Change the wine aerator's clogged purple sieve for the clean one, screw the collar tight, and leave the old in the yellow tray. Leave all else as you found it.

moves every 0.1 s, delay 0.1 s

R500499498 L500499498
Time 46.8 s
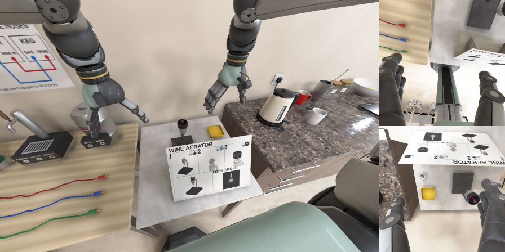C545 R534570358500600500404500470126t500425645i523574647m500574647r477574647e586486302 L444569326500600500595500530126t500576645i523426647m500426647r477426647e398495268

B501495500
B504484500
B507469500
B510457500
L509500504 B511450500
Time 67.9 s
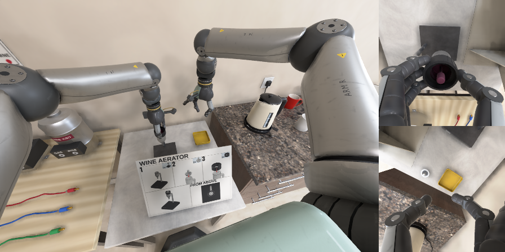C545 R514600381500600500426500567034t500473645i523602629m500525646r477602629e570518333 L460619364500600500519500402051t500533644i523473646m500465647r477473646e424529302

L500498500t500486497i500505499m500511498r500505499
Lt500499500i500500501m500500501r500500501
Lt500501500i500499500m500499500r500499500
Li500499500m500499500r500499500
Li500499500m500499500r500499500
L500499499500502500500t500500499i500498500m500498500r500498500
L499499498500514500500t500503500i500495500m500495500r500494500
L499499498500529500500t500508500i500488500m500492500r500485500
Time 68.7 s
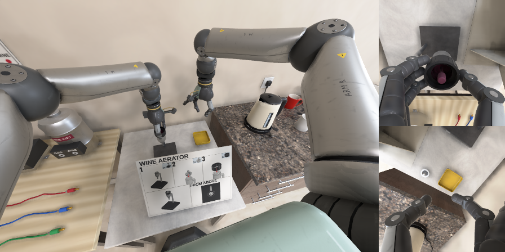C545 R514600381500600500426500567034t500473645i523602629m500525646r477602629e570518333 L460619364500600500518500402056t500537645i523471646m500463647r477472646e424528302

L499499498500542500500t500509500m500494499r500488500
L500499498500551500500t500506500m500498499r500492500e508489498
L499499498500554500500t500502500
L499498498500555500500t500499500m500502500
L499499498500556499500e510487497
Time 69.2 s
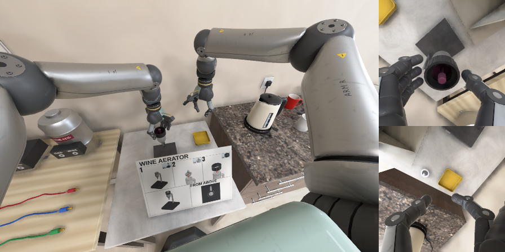C545 R514600381500600500426500567034t500473645i523602629m500525646r477602629e570518333 L460619364499600500443500418069t500544645i523460646m500457646r477459646e426523300

L499499498500556499500e508491498
L499499498500555500500e504499500
L499500498500555500500e503502501
L499499499500556500500e503502501
L500499498500555500500e502502501
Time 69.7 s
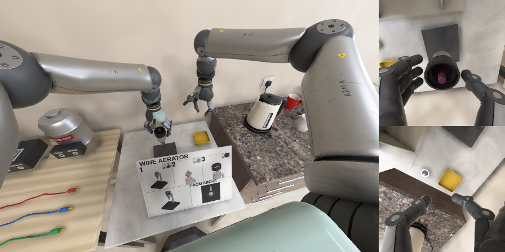C545 R514601381500600500426500567034t500473645i523602629m500525646r477602629e569518333 L460619364500600500400500509067t500543645i523460646m500459647r477459646e429519299

L500500498500554500500e502503501
L499500498500554500500e502503501
L499499499500555500500e501503501
L499498499500556499500e502501501
L499499498500556499500e503501501
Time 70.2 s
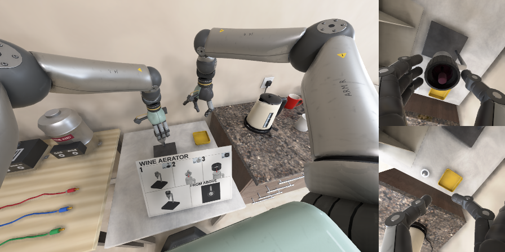C545 R514600381500600500426500567034t500473645i523602629m500525646r477602629e570518333 L460619364500600500457500590067t500543645i523460646m500459647r477459646e429519299

L499500498500555500500e502502501
L499499498500555500500e502504502
L499499499500555500500e502504502
L499500499501555500500e502503502
L500499499501555500500e502501501
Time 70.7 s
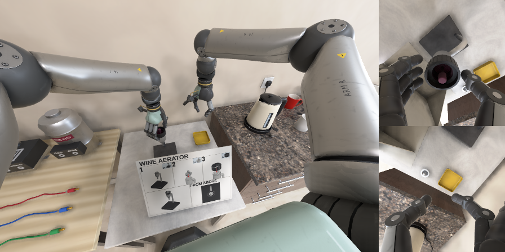C545 R514601381500600500426500567034t500473645i523602629m500525646r477602629e570518333 L460619364500600499557501582067t500543645i523460646m500459647r477459646e429519299

L500499498500556500500e503502501
L500499498500555500500e503502501
L499499498500556500500e502502501
L499499498500554500500
L499499498500546500500
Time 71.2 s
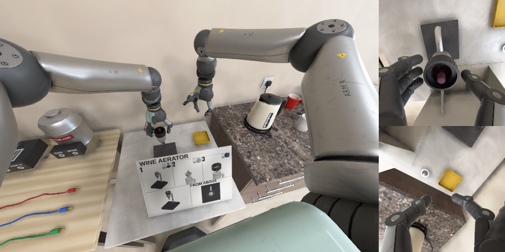C545 R514601381500600500426500567034t500473645i523602629m500525646r477602629e570518333 L460619364500600500600500493067t500543645i523460646m500459647r477459646e429518299

L500499498500536500500
L499499498500520499500
L499499499500507499500
L498499498500501500500
L499499498
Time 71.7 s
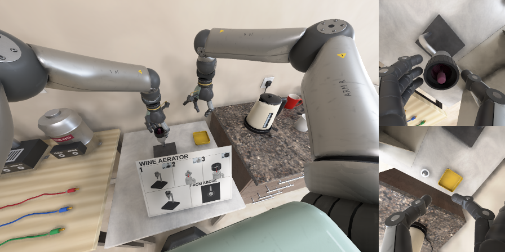C545 R514600381500600500426500567034t500473645i523602629m500525646r477602629e569518333 L460619364500600500582500442067t500543645i523460646m500459647r477459646e431515298

Lt500498500i500502500m500502500r500502500
L500500498t500495500i500505500m500505500r500505500
L499500498t500491500i500509500m500509500r500509500
Lt500489500i500511500m500511500r500511500
Lt500497500i500501500m500501500r500501500
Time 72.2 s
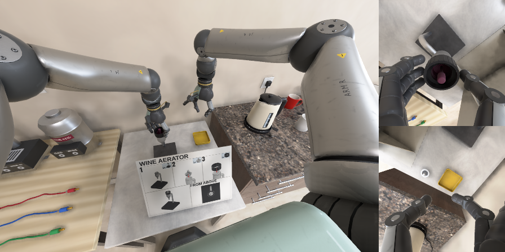C545 R514601381500600500426500567034t500473645i523602629m500525646r477602629e569518333 L460620364500600500582500442057t500538645i523465646m500464647r477465646e431515298

Lt500489498i500504499m500505499r500504499
L499499498500498500500t500479495i500507498m500511498r500507498
L499499499500487500500t500473492i500512497m500515497r500512497
L498499500500473500500i500510498m500516497r500510498
L498499500500459500500t500472491i500513498m500522496r500511498
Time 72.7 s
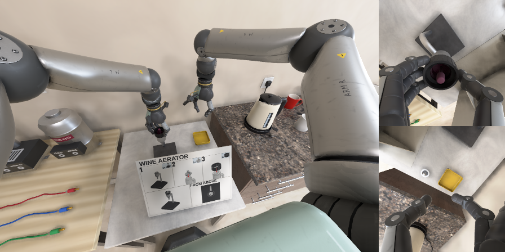C545 R514600381500600500426500567034t500473645i523602629m500525646r477602629e569518333 L460620364500600499588500453051t500533644i523472645m500464647r477473645e431516298

L497499500500449500500
L497499499501444500500i500512498
L497499499501444500500
L497498498500444500500
L498498498500443500500
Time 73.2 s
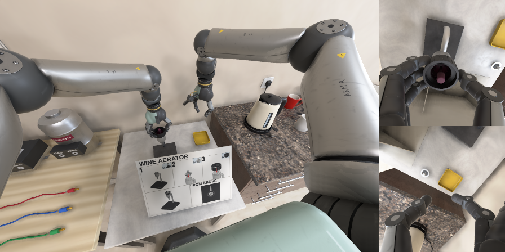C545 R514601381500600500426500567034t500473645i523602629m500525646r477602629e569518333 L460619364500600500589500545050t500533644i523473646m500465647r477474645e426522300

L498499497500443500500
L498498497500443500500e500509503
L498499497500443500500e503502501
L498499497500444500500e503501501
L498499496500444500500e502502501
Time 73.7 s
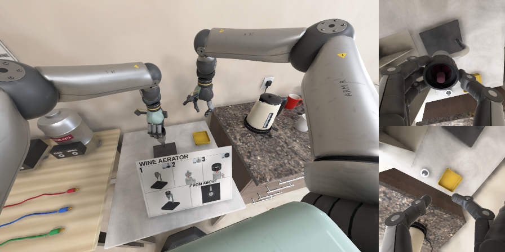C545 R514600381500600500426500567034t500473645i523602629m500525646r477602629e570518333 L460619364500600500505500600050t500533644i523473646m500465647r477474645e424527301

L499499496500444500500e502502501
L499499496500444500500e503501501
L499499496500444500500e504502502
L500499497500444500500e504503502
L500499497500444500500e503503502
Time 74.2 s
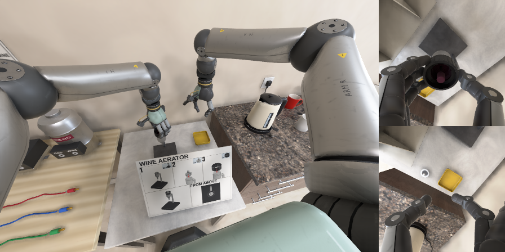C545 R514600381500600500426500567034t500473645i523602629m500525646r477602629e570518333 L460619364500600500416500554050t500533644i523473646m500465647r477474645e424527301

L500499497500445500500e503502501
L500499497500444500500e504503502
L500499498500445500500t500473491i500510497r500508498e504503502
L500499498500444500500e504500501
L501499498500444501500e504502501
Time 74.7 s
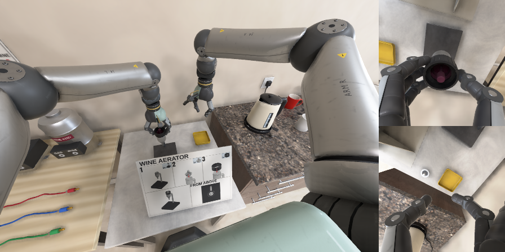C545 R514600381500600500426500567034t500473645i523602629m500525646r477602629e570518333 L460619364500600500411500454051t500533644i523473646m500465647r477474645e424527301

L501499498500445501500e504502501
L500499499500445500500e503501501
L500498499500446500500e502503501
L500499499500454500500e503502501
L500499499500465500500
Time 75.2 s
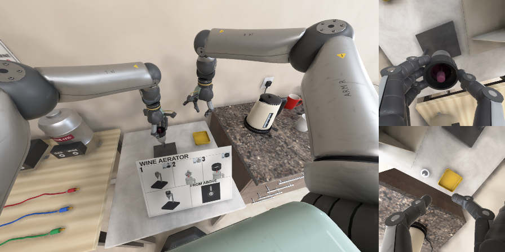C545 R514601381500600500426500567034t500473645i523602629m500525646r477602629e570518333 L460619364500600500491500400051t500533644i523473646m500465647r477474645e424527301

L499498499500481500500
L499499499500494500500
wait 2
L499498499500500500500t500486497i500505499m500511498r500504499
Lt500501500i500501500m500501500r500501500
Li500499500m500499500r500499500
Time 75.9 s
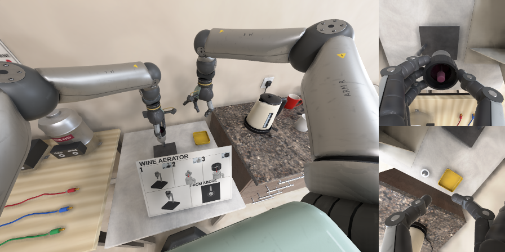C545 R514601381500600500426500567034t500473645i523602629m500525646r477602629e570518333 L460619364500600500516500401051t500533644i523473646m500465647r477474645e424528301

hold
Lt500499500i500499500m500499500r500498500
L499499498500503500500t500500499i500498500m500498500
L499499499500516500500t500504500i500494500m500495500r500494500
L499499499500530500500t500508500i500486500m500492500r500488501
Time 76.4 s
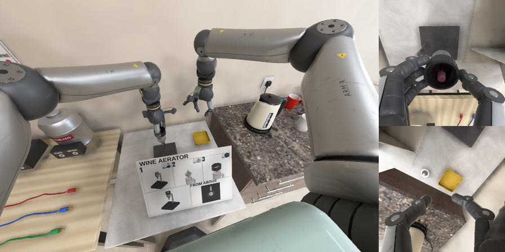C545 R514601381500600500426500567034t500473645i523602629m500525646r477602629e570518333 L460619364500600500514500401055t500536645i523471646m500463647r477472645e424528301

L500499498500543500500t500509500i500489501m500494500e507489497
L500499498500552500500t500506501m500498500r500492501
L499499498500555500500t500501500
L499500498500555499500m500502500r500498500e509488497
L499499498500555499500e507490497
